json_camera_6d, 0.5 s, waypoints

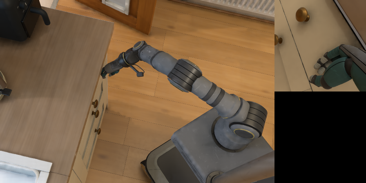R -131 -71 1361, -31 32 89, -91 18 -38, 13, tips 13 26 105, 18 53 106, 4 50 105. Camera 1249, 8 -39 -92
{"arm": {"position": [-0.131, -0.071, 1.361], "rotation": [0.282, 0.929, -0.239, -0.907, 0.177, -0.381], "gripper": 0.013, "thumb": [0.013, 0.026, 0.105], "index": [0.018, 0.053, 0.106], "middle": [0.004, 0.050, 0.105]}}

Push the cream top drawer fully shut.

{"arm": {"position": [-0.127, -0.069, 1.361], "rotation": [0.280, 0.928, -0.247, -0.912, 0.177, -0.369], "gripper": 0.017, "thumb": [0.013, 0.025, 0.105], "index": [0.018, 0.053, 0.105], "middle": [0.002, 0.059, 0.106]}}
